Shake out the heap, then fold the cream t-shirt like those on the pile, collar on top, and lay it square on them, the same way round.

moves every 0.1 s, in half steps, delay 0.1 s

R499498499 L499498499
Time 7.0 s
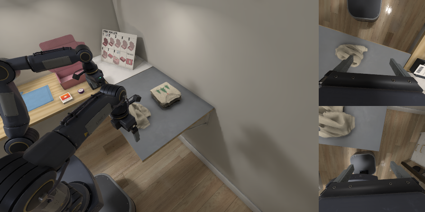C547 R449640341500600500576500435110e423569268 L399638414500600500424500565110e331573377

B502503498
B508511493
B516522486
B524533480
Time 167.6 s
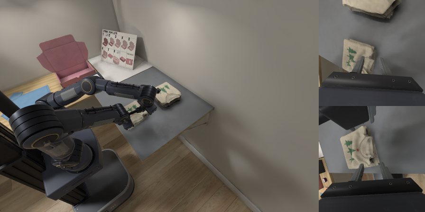C547 R437674383495588547545544422047e409572304 L461673402479591535567540437044e397617403

R497500500500500500507
hold
hold
hold
L491484508497500497505
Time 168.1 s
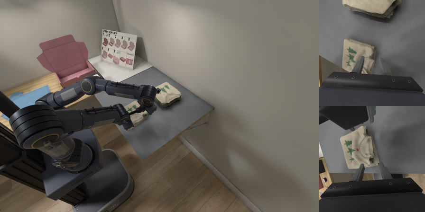C547 R437675383494588547545544422044e409572304 L461673402479591535567540437044e397617403

L485468519496498496506
L478448532492498491500
L472440537489498491510
L466434546486496488500
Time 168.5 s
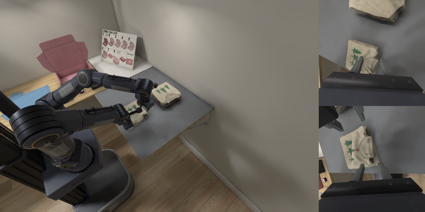C547 R437675383494588547545544422044e409572304 L458666406483593531569534436054e394610408

L463440551486496488500
R499498501 L459448558489492491500e447448572
L455456562492490494504e449460565
L454462565493488496500
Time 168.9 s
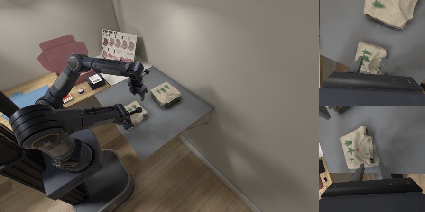C547 R437675383494588547545544422044e410572304 L450655417489597523574524437058e383596423

L453462569494486497500
L451462571494486497500
R497498500 L450466569496486496503
L449470571494486494500
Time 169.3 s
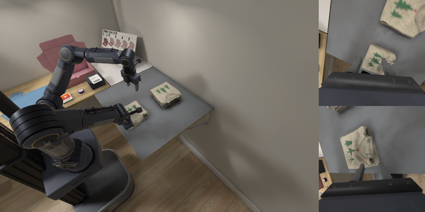C547 R437675383494588547545544422044e410573304 L441647432490598518580519443061e371589434

L447472575493486496500
L446474579494486497500
L444476578494486497503
L440478582496486496500
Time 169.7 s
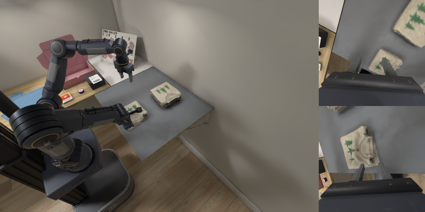C547 R437675383494588547545544422044e409573304 L430642447491599513586514451064e358584442

L440482579496488496500
L443486576496488496500
L447490569494488497500
L456494555497492497500
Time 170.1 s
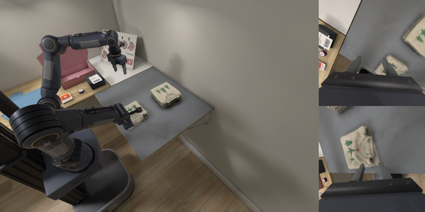C547 R437674383494588547545544422044e409573304 L418639463494599509591509459064e345581447

L469500537499494499505
L484500518
hold
hold
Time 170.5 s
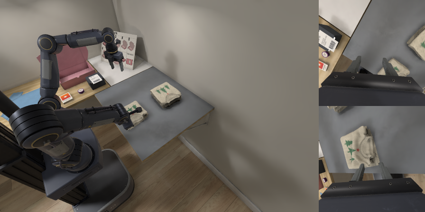C547 R437674383494588547545544422044e409573304 L413639470494600507592508462064e340580449

L499498499500500500505
L497500500500500500497
hold
hold
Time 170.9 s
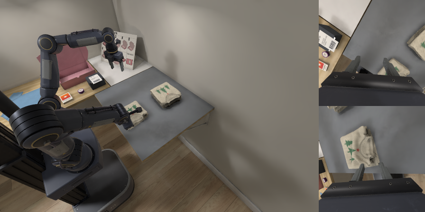C547 R437674383494588547545544422044e410573304 L413639470494600507592508462069e340580449

L499498499
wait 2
L499498499
R498498504497498500500
R500496514493496498500
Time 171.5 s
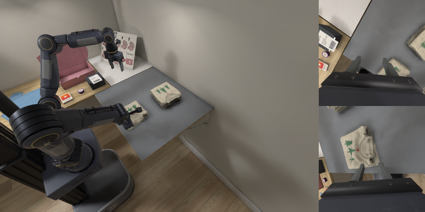C547 R437674383494588547545544422044e409573304 L413639470494600507592508462066e340580449

R498494527487494495500
R496490540482494495500
R494490549478492494500
R494494555473492492500
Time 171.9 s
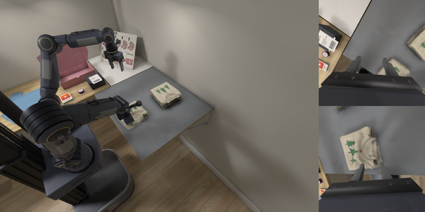C547 R436673390495593537549535420044e414573308 L413639470494600507592508462066e340580449

R491498558475492494500
R487500562477492497500
R484504567480492497504
R481510567482492498500e543528586
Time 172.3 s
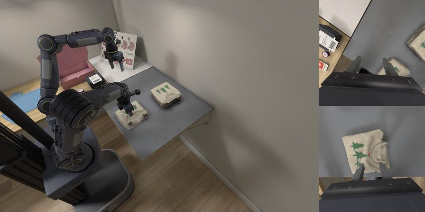C547 R434673403497598520555518419044e424576322 L413639470494600507592508462066e340580449

R481516562483492500500
R486520549483492500500
R489526529486492500500
R493532513493496498500
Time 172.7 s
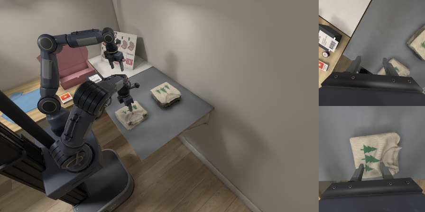C547 R431677415497600507560507420048e431582339 L413639470494600507592508462066e340580449

R496536501
R497532500
R497522500500500500503
hold
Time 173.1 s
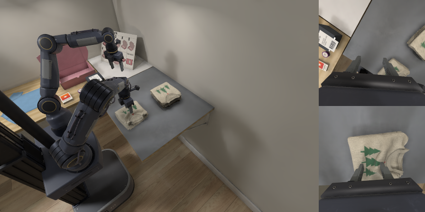C547 R431684415497600505561505421048e432585345 L413639470494600507592508462066e340580449

hold
hold
R499498499501500501503
R499498499500500500495
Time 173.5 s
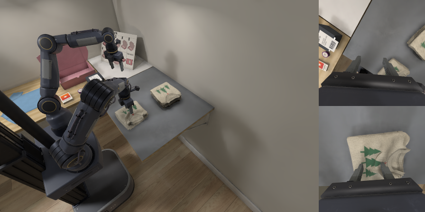C547 R431685416497600504561505421051e433586346 L413639470494600507592508462066e340580449

hold
hold
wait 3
R501500499
hold
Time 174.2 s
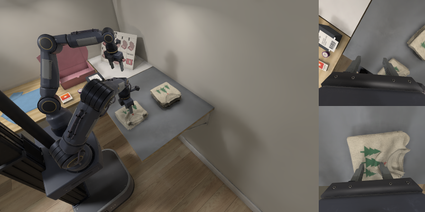C547 R431684415497600504561505421046e432585346 L413639470494600507592508462066e340580449

hold
R499498499
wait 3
R499500499
R499502499
hold
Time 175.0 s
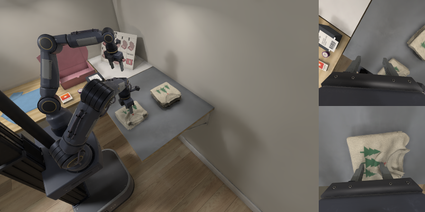C547 R431685415497600504561505421046e433586346 L413639470494600507592508462066e340580449

R499502499
hold
R499502499
hold
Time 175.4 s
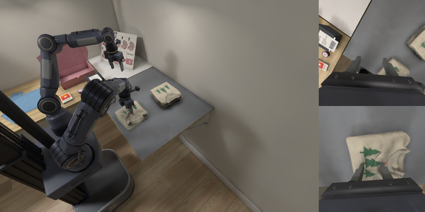C547 R431685415497600504561505421046e433586346 L413639470494600507592508462066e340580449

R499502499
hold
R499502499
hold
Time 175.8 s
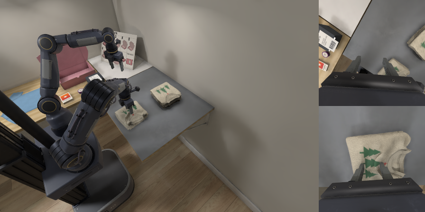C547 R431686416497600504561505421046e433586346 L413639470494600507592508462066e340580449

R499502499
hold
hold
R499500499
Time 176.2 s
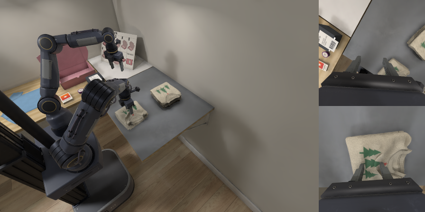C547 R431686416497600504561505421046e433586346 L413639470494600507592508462066e340580449

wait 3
R499500499
R499504499
R499506499
R499508499
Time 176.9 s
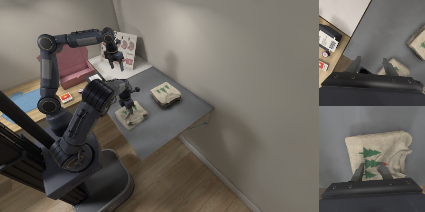C547 R431687416497600504561505421046e433586347 L413639470494600507592508462066e340580449

R500508500
R500508500
R500506500
R499506499
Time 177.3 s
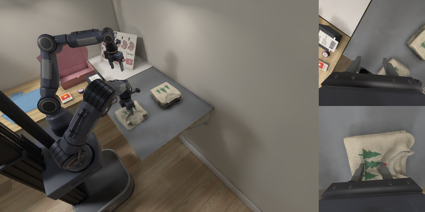C547 R431689416497600504561505421046e434587348 L413639470494600507592508462066e340580449

R499508499
R500508500
R500508500
R500508500
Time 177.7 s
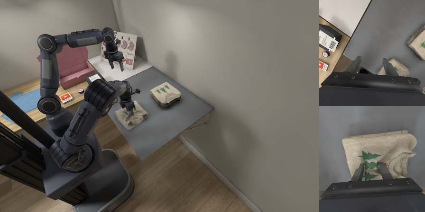C547 R431691416497600504561505421046e434588348 L413639470494600507592508462066e340580449

R499506499
R499498499
hold
hold
